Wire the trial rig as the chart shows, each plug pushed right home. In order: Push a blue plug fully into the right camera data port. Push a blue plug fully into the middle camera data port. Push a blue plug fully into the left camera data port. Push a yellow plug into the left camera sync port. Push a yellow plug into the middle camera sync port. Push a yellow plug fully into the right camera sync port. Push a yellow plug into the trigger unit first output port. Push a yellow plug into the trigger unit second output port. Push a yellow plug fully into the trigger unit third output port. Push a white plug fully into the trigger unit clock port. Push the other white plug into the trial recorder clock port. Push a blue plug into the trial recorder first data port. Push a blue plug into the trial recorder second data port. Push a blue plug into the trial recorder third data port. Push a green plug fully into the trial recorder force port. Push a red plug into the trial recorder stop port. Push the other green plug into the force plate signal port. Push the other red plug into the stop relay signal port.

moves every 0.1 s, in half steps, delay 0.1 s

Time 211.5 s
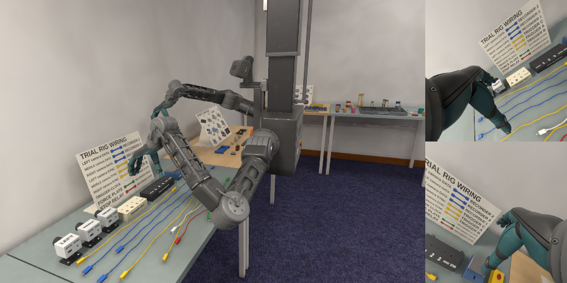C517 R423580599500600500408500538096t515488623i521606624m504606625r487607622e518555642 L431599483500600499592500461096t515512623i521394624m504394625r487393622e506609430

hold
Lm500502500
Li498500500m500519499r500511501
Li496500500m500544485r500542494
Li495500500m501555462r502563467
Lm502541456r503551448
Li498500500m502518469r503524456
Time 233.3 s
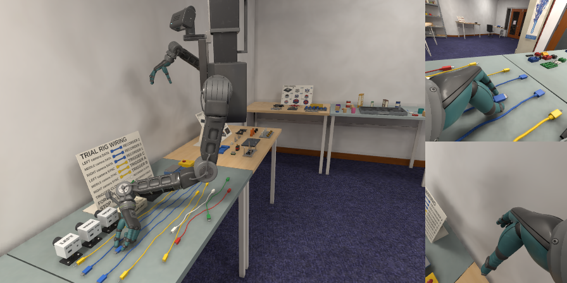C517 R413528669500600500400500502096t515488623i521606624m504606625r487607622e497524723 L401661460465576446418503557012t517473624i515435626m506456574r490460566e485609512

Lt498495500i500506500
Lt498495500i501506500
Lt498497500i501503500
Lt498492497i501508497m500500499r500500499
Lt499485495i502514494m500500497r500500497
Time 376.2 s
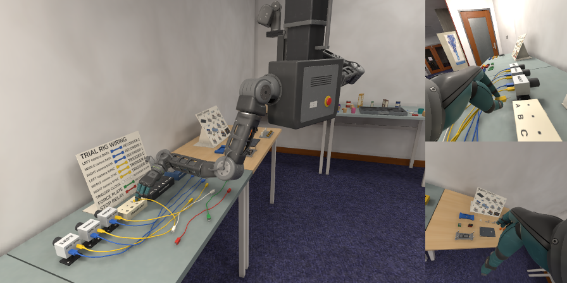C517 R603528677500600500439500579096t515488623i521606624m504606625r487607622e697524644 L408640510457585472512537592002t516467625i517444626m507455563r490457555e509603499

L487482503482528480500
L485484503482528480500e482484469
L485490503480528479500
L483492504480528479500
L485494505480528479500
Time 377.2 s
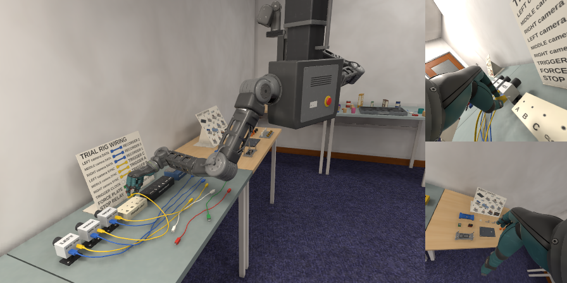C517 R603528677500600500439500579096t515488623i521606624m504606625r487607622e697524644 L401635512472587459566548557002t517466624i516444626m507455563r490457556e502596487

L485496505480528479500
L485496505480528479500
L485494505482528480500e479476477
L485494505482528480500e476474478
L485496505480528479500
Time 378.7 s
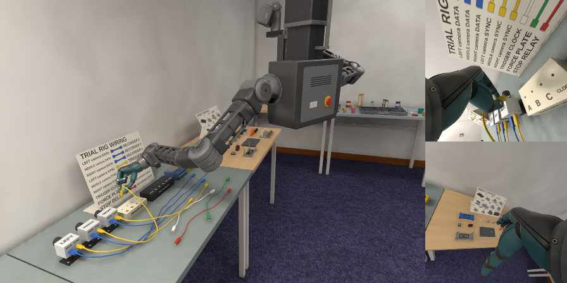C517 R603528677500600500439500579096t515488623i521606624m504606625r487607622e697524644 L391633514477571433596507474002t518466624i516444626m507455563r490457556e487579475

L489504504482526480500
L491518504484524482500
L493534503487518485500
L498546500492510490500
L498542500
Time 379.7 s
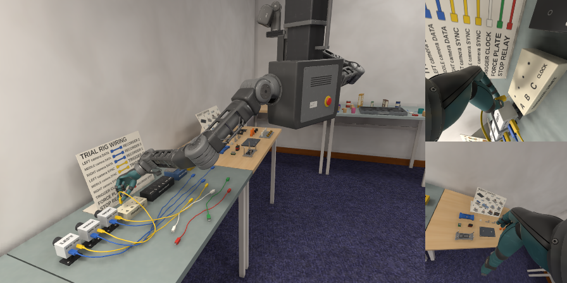C517 R603528677500600500439500579096t515488623i521606624m504606625r487607622e697524644 L388642514473565428588487455002t518466624i516444626m507455563r490457556e484577477

hold
L503508497496500499500
L503518495494500501500
L503520495
L500516498
L500514500
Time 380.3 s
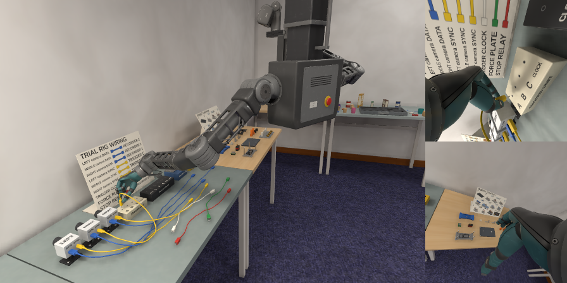C517 R603528677500600500439500579096t515488623i521606624m504606625r487607622e697524644 L389645513473563427588486456002t518466624i516444626m507455563r490457556e484579479

L500514500
L500514500
L500512498
Lt501491497i502510496
L502508498t502489497i502512496
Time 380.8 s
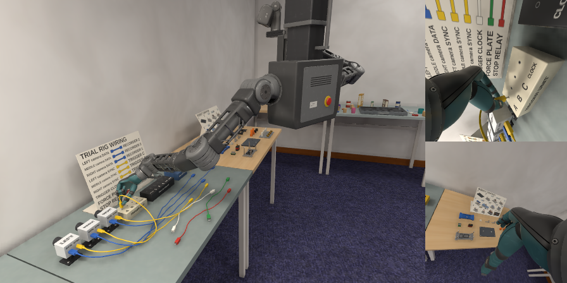C517 R602528677500600500439500579096t515488623i521606624m504606625r487607622e697524644 L388647513473562427589486456002t517466624i516444626m507455563r490457556e485580480

L502506498t502487496i502514495
Lt503485495i503515494
Lt503483494i503517493
Lt503481493i503518492
hold
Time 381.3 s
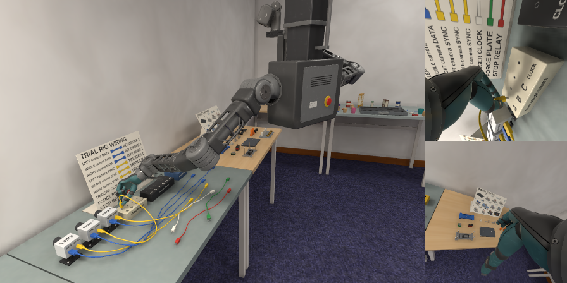C517 R602528677500600500439500579096t515488623i521606624m504606625r487607622e697524644 L388648514473562427589486456001t517466624i516445625m507455563r490457556e485580480

hold
L505506495503500505500t504472488i506528486m500500501
L506506493508500508500t506461479i509538476
L508510494t506460479i509539475e506496485
L510516494m500500499
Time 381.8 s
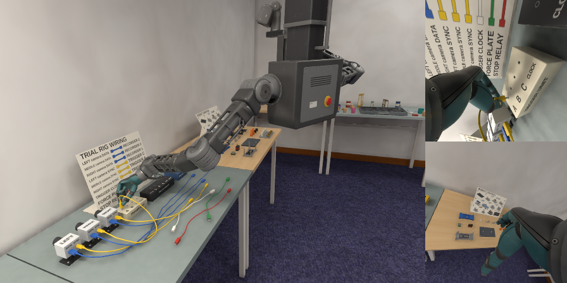C517 R602528677500600500439500579096t515488623i521606624m504606625r487607622e697524644 L388648513471563428589490455000t517465624i516445625m507455563r490457556e486580479

L507516495
L512520494i509539474
L512522494
L512524494
L512524494
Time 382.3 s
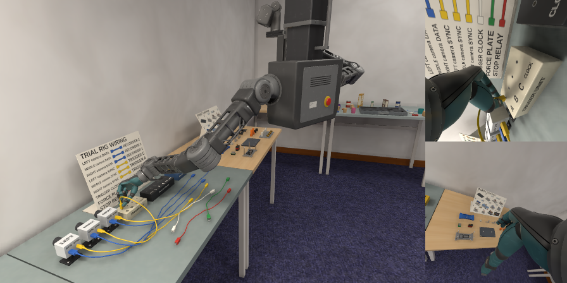C517 R602528677500600500439500579096t515488623i521606624m504606625r487607622e697524644 L389649513470564429589492455000t516464624i516444625m507455563r490457556e486580478

L512524492500498498500
L510520494
hold
hold
L510520492
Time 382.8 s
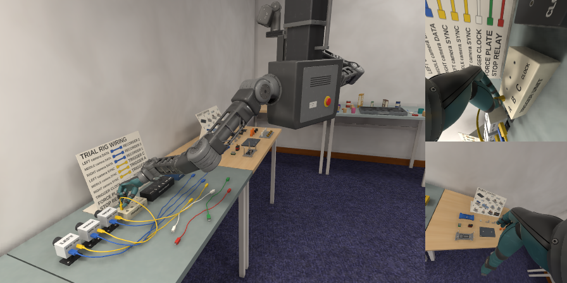C517 R602528677500600500439500579096t515488623i521606624m504606625r487607622e697524644 L389650513470564429589493455000t516464624i516444625m507455563r490457556e486581478

hold
Lt505462478
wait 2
L505510497500500498500t502479492i504523490
L502502498t500501500i500501500
L500500498500500500500t500502500i499498500
L502500500t500504500i499497500
L505492513t500509500i499491499m500500502r500501502
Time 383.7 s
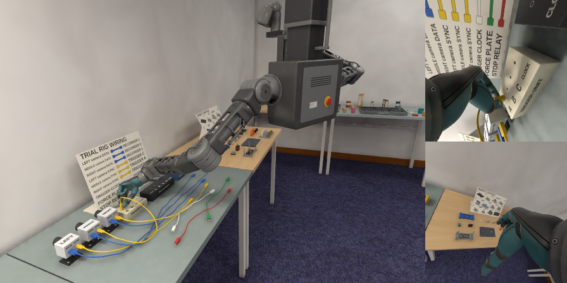C517 R602528677500600500439500579096t515488623i521606624m504606625r487607622e697524645 L389650513470564429589493455003t516466624i516441626m507455563r490457556e486581478

L512480529i500491499m500503504r500501505
L517458543t500505500m500500505r500501505
L524442547502500498500i500498500m500502505r500501506
L537442545513498495500m499500506r500501505
L552458543527496490500m500500503r500501504
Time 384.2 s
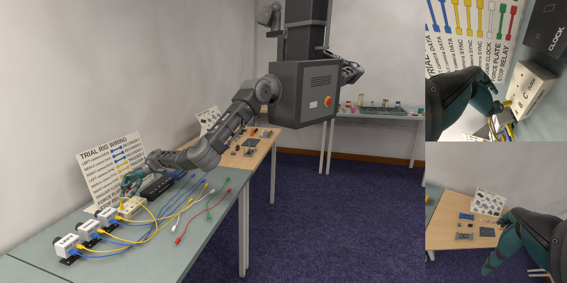C517 R603528677500600500439500579096t515488623i521606624m504606625r487607622e697524645 L393641522470565430589493455014t516474624i515432625m507457569r490459563e486580478

L562476535536496488500i500501500m500500502
L561486530538496486500m500500502e527494463
L562492526538496486500e531498464
L561494528538496486500m500500502e536504467
L569498530538496486500m500499502e546512469
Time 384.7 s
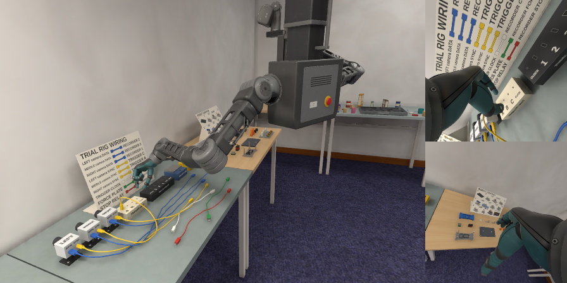C517 R602528677500600500439500579096t515488623i521606624m504606625r487607622e697524644 L409637531480586454590497457014t516474624i515433625m506457573r490459566e491578470

L573498531538496488500e551516473
L579500532538496488500
L583500533536496486500
L586500536536496486500
L584500538538496488500
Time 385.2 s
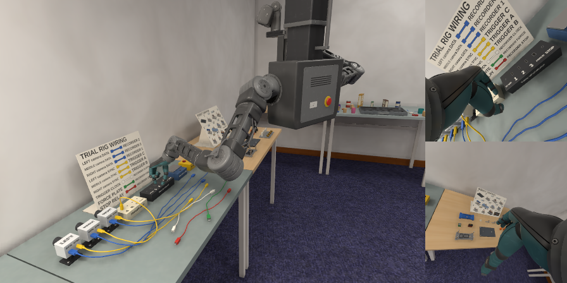C517 R603528677500600500439500579096t515488623i521606624m504606625r487607622e697524644 L429636540492598484592500460014t516474624i515433625m506456574r490459566e505583463

L586502536538496488500e571516483
L586502536538496486500
L584502536538496486500
L584504536538496486500
L584508536538498488500
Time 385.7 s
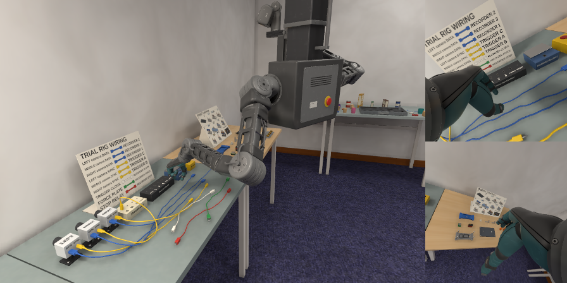C517 R603528677500600500439500579096t515488623i521606624m504606625r487607622e697524644 L451636551504598517593503464014t516474624i515433625m506456574r490459566e523587460

L580514535538498488500
L577520532538496486500
L575524531538496486500e565492494
L571530531538496486500
L564540533536496488500
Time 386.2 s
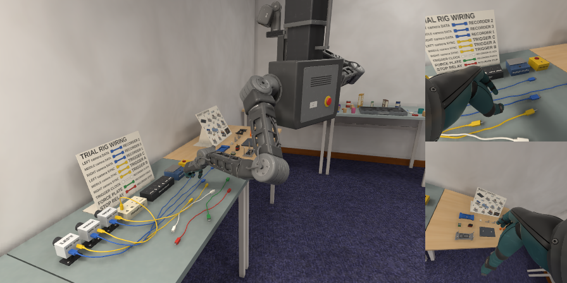C517 R603528677500600500439500579096t515488623i521606624m504606625r487607622e697524644 L472640561513587548595504468014t516474624i515433625m506456574r490459566e543588459

L545550535527498492500
L525556534515498495500
L504548526
L498536518
L498520508
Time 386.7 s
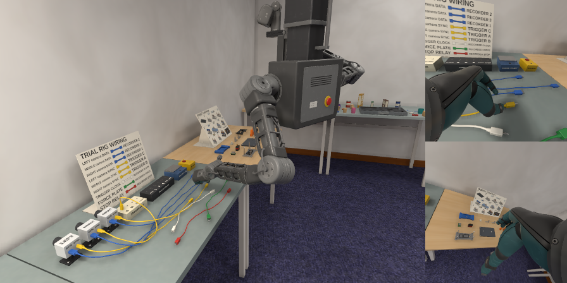C517 R603528677500600500439500579096t515488623i521606624m504606625r487607622e697524644 L480651570517577562595504470014t516474624i515433625m506456574r490459566e549590463

hold
L500500500
hold
hold
L502504511500502500500
L507510522
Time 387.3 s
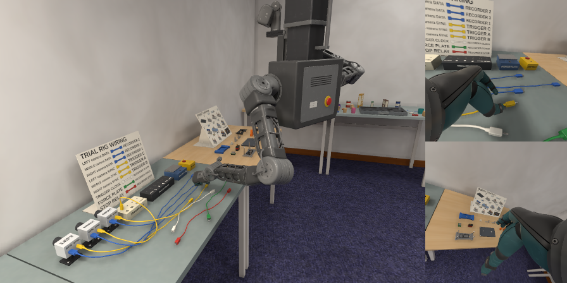C517 R603528677500600500439500579096t515488623i521606624m504606625r487607622e697524644 L480653570517577562595503470014t516474624i515433625m506456574r490459566e548592464

L510518535500504500500
L514524538
L511528531
L507532522500502500500
L503530513
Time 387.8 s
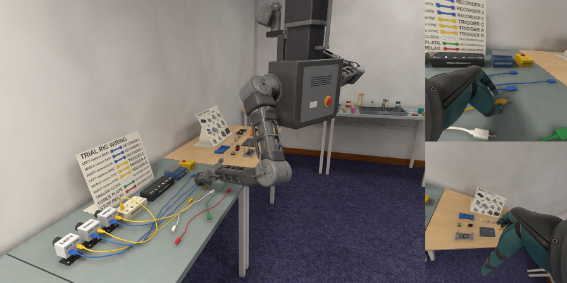C517 R603528677500600500439500579096t515488623i521606624m504606625r487607622e697524644 L482658578518577562595504468014t516474624i515433625m506456574r490459566e548596470

L501524506
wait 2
Lt499500501
Lt498500501
hold
L502504500
Lt497501500
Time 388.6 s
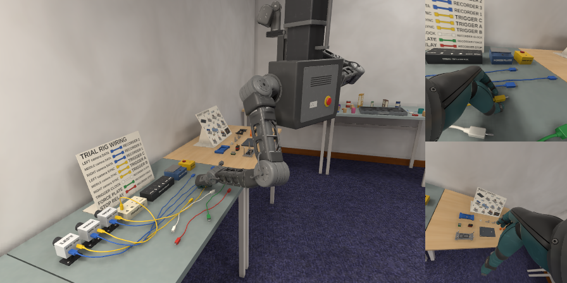C517 R602528677500600500439500579096t515488623i521606624m504606625r487607622e697524644 L482662580519577562594504467013t516473625i515433625m506456574r490459566e547598472

Lt498495500i500504500
hold
Li500504500
Lt498494499i500504500
Lt498494499i500504500
Li500505500
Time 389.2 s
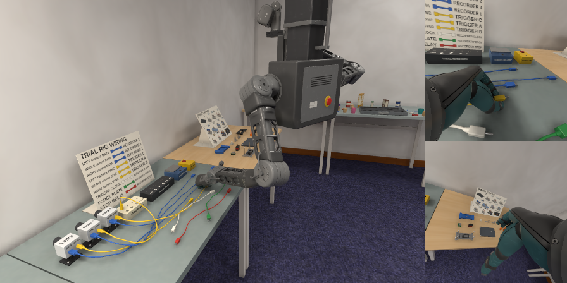C517 R603528677500600500439500579096t515488623i521606624m504606625r487607622e697524644 L483662580519577562594503467006t517468625i516438625m506456574r490459566e547598472

Lt498496500i501505500
Lt498496500i501505500
Lt498497499i500503499
Lt499490496i501509496m500500498r500500498
Lt500484493i503516493m500500497r500500497
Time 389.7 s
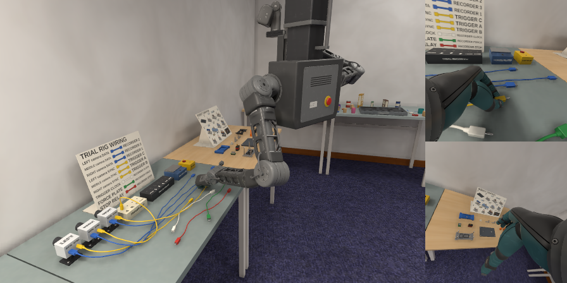C517 R603528677500600500439500579096t515488623i521606624m504606625r487607622e697524644 L483662580519577562594503467002t517466625i516442626m506456574r490459566e547598472

Lt500482493i503517493m500500497
Li503516494m500500497r500500497
Lm500500497r500500497
Lm500500497
Lm500500497r500500497
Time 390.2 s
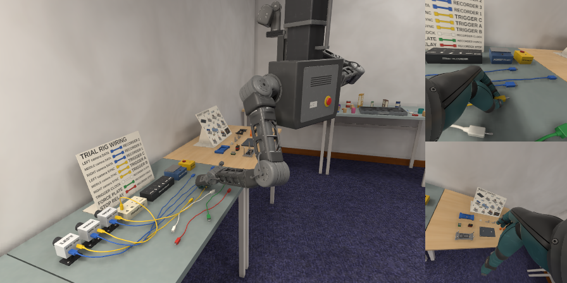C517 R603528677500600500439500579096t515488623i521606624m504606625r487607622e697524644 L483662580519577561594504467000t518464624i517443625m507456569r490459561e547598472

hold
L500498500m500500497r500499497
L502484498
L503466497t499486496i501514495m500500497r500499498
L500444492496500501500t500492498i500508497m500500497r500499498e509490486
L489430487489500504500t500494498i500507497m500499498e504488482
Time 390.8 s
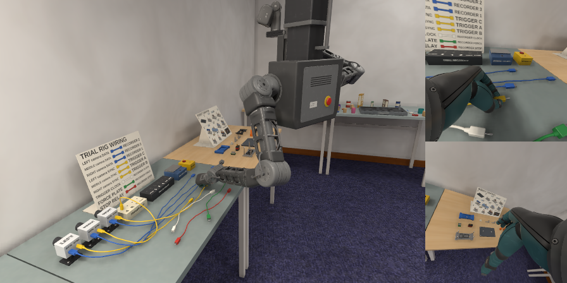C517 R603528677500600500439500579096t515488623i521606624m504606625r487607622e697524644 L483659579518577561594504467000t517464624i517442625m507456565r490458557e548597471

L470422479479502510500t501493498i501507498r500499499
L453424471471502512500t501491497i501509497
L444430469466502515500t501492498i501508498
L438436467464502514500
L436446465464502514500t501493498i501507498
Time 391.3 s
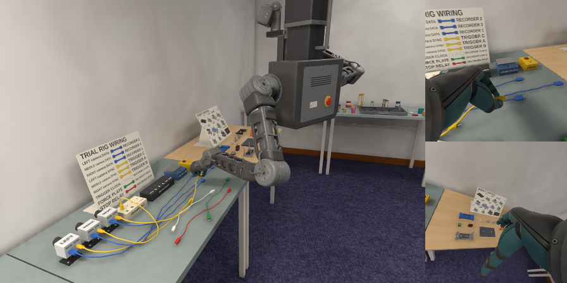C517 R603528677500600500439500579096t515488623i521606624m504606625r487607622e697524644 L475642573512588545594505466001t517465624i516442625m507455563r490457555e546596469

L433452462464502514500
L427466459464502514500
L420478455464502514500
L415490452464502514500t500493498
L413496449464502514500
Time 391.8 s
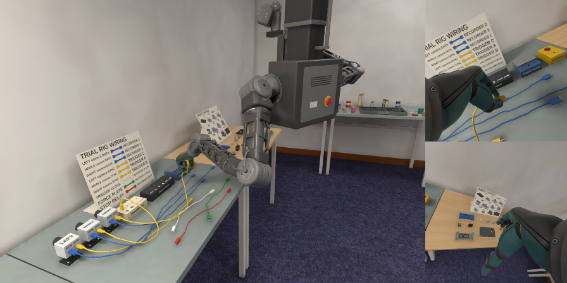C517 R603528677500600500439500579096t515488623i521606624m504606625r487607622e697524644 L456632561501599515593505463001t517465624i516442625m507455563r490457555e529595468

L413500449464502514500e431480497
L414500447464502514500e433476497
L412498447465502517500e439476498
L413500449465502517500e444478502
L413502449464502514500t500492497i501508497e445478506
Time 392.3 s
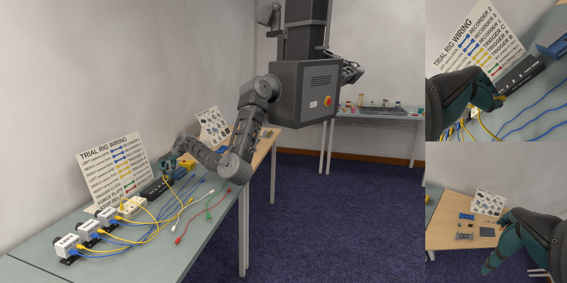C517 R602528677500600500439500579096t515488623i521606624m504606625r487607622e697524644 L434632547488598484591505460001t517465624i516442625m507455563r490457555e512590468

L413502449464502514500t501490497i502510497e447476508
L417502450464502514500t500493498i501507498e451476509
L421506451465502517500t500491497i501509497e455480510
L422508454466502515500t500490497i502511496e458482515
L424512456466500515500t500492497i502509496e461486520
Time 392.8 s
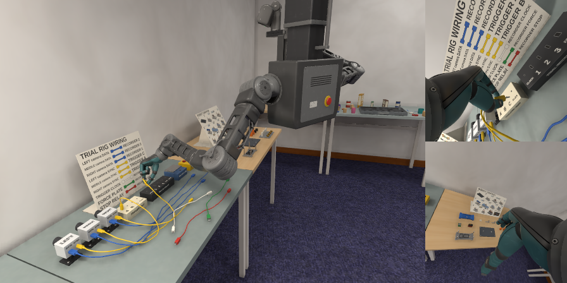C517 R603528677500600500439500579096t515488623i521606624m504606625r487607622e697523644 L412632533475586455590503457001t517464624i516442626m507455563r490457555e499585470

L428516457466500515500t500490497i502511496
L435524461466502515500t500488496i501512496
L452538469475502511500t501486495i502514495
L470550481484502507500t501484494i503516494
L488550491t501483494
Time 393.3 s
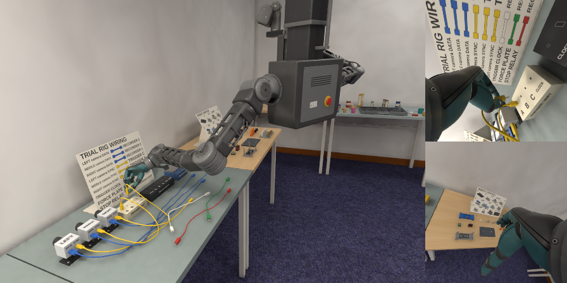C517 R603528677500600500439500579096t515488623i521606624m504606625r487607622e697523644 L394637522466567434589501455001t518464624i516442625m507455563r490457555e491583476

L496536499i503517493
L500518500t500487495i502514494
Lt499493498i501509497m500500499
Lt499494498i501507498
L500500500
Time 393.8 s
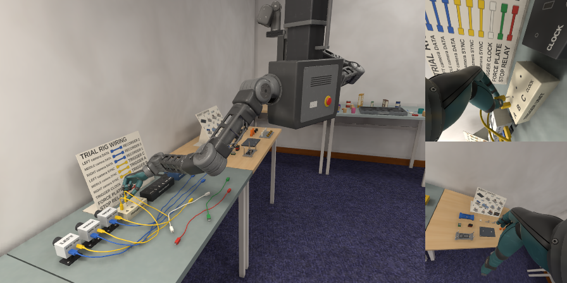C517 R603528677500600500439500579096t515488623i521606624m504606625r487607622e697523644 L392644520465564432589501455001t518464624i516443625m507455563r490457555e491585479

Lt500493498i501507498
hold
hold
L502504502494500501500
L503508505488500499500
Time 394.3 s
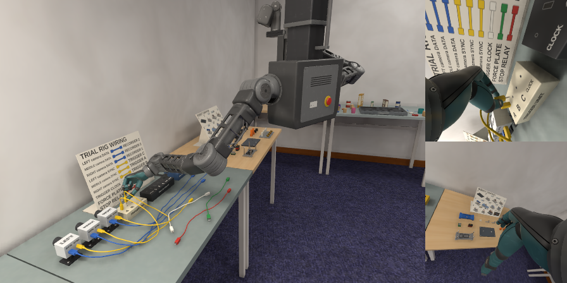C517 R603528677500600500439500579096t515488623i521606624m504606625r487607622e697523644 L392644520464564432589501454001t517465624i516442625m507455562r490457555e491585479

L503514505490500500500
L500516502
L500516498
L500516500
L502512500
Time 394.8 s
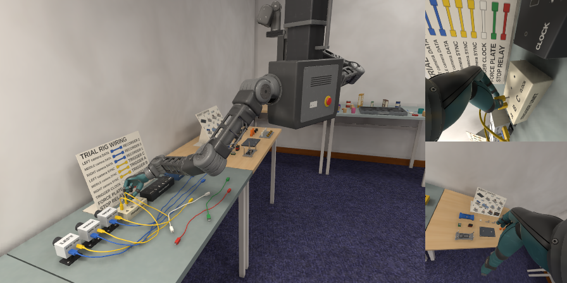C517 R603528677500600500439500579096t515488623i521606624m504606625r487607622e697523644 L392647521464560429589499454001t517465624i516442625m507455562r490457555e491587482

Lt501492498i501509497m500500501
Lt502490497i502511496
Lt503488496i502513495
Lt503486495i503515494
Lt503484495i503516494
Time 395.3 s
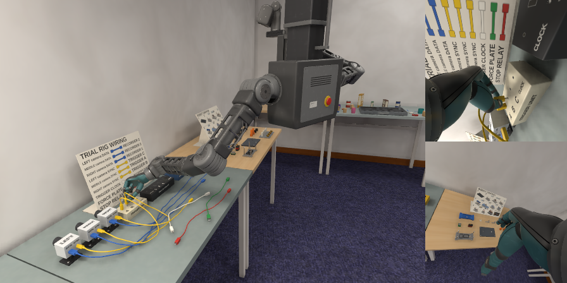C517 R602528677500600500439500579096t515488623i521606624m504606625r487607622e697523644 L392648521464560429589499454000t516464624i516442625m507455563r490457555e491587483

Lt503484494i503517493
hold
hold
L503506495505500505500t504474488i505526487r500500501
L506508493509500512500t506463480i508536478
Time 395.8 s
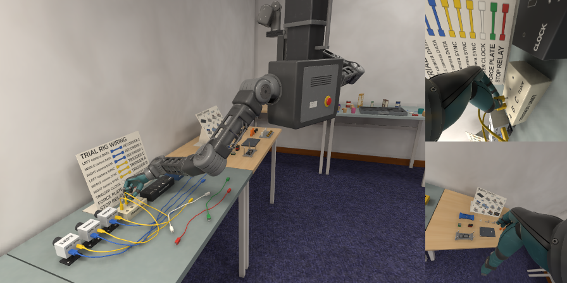C517 R602528677500600500439500579096t515488623i521606624m504606625r487607622e697524644 L392648521464560429589499454000t516464624i516443625m507455563r490457555e491587483

L508512494508500510500t506463479i508537477
L507516495t507463479
L507516495
L510518494
L510520494
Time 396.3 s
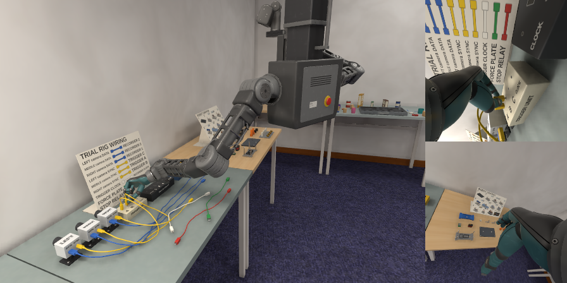C517 R602528677500600500439500579096t515488623i521606624m504606625r487607622e697523644 L393649521460561432589507454000t516462623i516442625m507455563r490457556e493588481

L510522494t507464480i509538476
L510524494
L510524494
L508520494
L508520494
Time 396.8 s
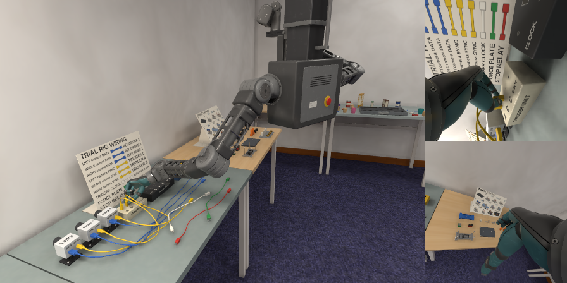C517 R602528677500600500439500579096t515488623i521606624m504606625r487607622e697524644 L393651521460561432589507454000t516461623i516442625m507455563r490457556e494589481

hold
hold
Lt505464479
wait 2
L503510497500500500500t503481492i504522491
L500500500t501500500i500501500
L500500500t501502500i500498500
L500500502t500504500i499496500
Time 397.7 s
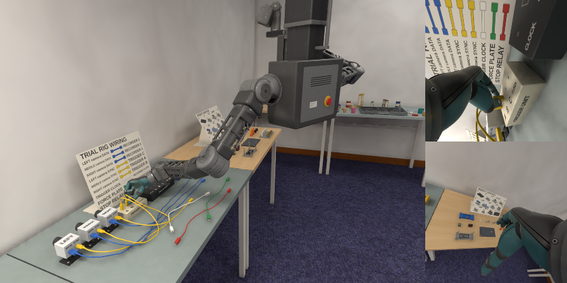C517 R602528677500600500439500579096t515488623i521606624m504606625r487607622e697524644 L393651521460561432589508454000t515463623i516440626m507455563r490457556e494589482

L508492512t500508500i499494499m500500502r500501502
L515480526t500509501i499494500m500501506r500501505
L522462538t500506501i499497500m500501504r500501505e497496497
L526444541m500502505r500501506
L530424531512500494500i500501500m500501504r500501505
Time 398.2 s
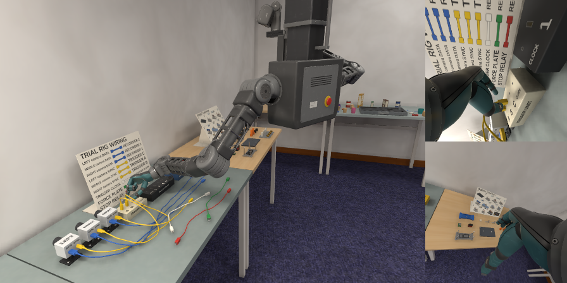C517 R603528677500600500439500579096t515488623i521606624m504606625r487607622e697524644 L396645526460561432589508454012t515472624i515433625m507456568r490458561e494589482

L537416519523500489500m500501504r500501504
L539416507530502484500
L539426501533502483500m499500502
L540434497535502483500
L540440495535500483500m500499502
